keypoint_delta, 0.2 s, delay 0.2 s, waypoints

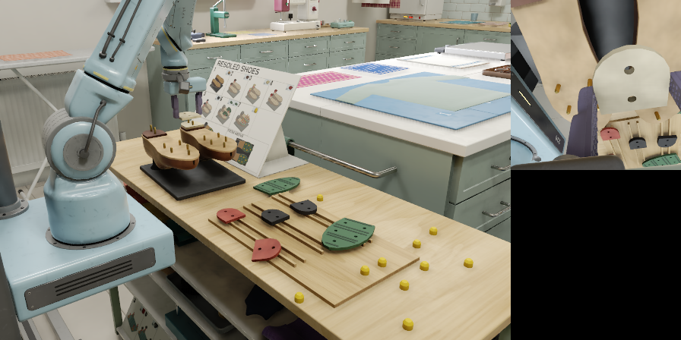R -206 314 1195, -1 100 -1, 83 1 56, 55. Base. Camera 1258, 0 37 93, 100 1 0

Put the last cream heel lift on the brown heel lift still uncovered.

R452513566508500505493500494 B500500500
